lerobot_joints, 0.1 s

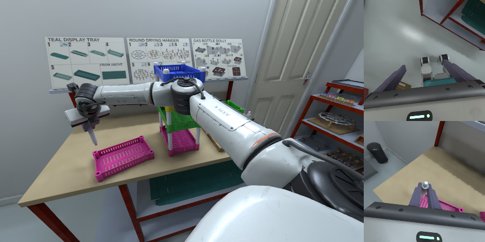R joints 100 24 -104 61 -108 53 48, 772 -195 204, 69 -1 -72, -2 -100 -1, 18. L joints 101 36 -71 130 -66 103 -82, 281 117 232, 0 0 -100, 0 -100 0, 128. Torso joints 354. Base. Head -51 30. Camera 127 -70 528, 55 -67 -50, -77 -63 0
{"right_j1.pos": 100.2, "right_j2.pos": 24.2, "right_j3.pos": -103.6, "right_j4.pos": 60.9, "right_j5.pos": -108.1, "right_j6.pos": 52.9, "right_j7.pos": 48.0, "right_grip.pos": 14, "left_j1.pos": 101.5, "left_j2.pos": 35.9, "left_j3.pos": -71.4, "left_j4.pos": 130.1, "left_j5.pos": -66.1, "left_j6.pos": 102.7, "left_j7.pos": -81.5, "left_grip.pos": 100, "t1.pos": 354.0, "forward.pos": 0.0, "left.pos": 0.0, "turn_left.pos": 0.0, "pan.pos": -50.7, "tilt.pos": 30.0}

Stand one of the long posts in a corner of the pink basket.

{"right_j1.pos": 95.7, "right_j2.pos": 18.9, "right_j3.pos": -103.2, "right_j4.pos": 51.3, "right_j5.pos": -108.3, "right_j6.pos": 48.2, "right_j7.pos": 44.1, "right_grip.pos": 0, "left_j1.pos": 101.5, "left_j2.pos": 35.9, "left_j3.pos": -71.4, "left_j4.pos": 130.1, "left_j5.pos": -66.1, "left_j6.pos": 102.7, "left_j7.pos": -81.5, "left_grip.pos": 100, "t1.pos": 354.0, "forward.pos": 0.2, "left.pos": 0.0, "turn_left.pos": 0.0, "pan.pos": -50.6, "tilt.pos": 30.0}
